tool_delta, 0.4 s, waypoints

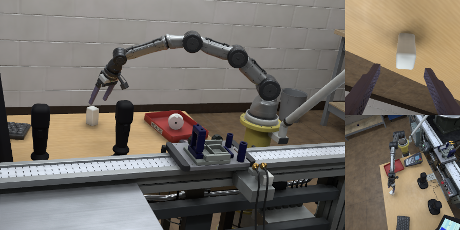R -230 720 1918, -34 90 28, -64 0 -77, 69. Camera 842, 4 37 93, 99 -12 0

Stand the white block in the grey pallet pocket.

R500501515500500500494
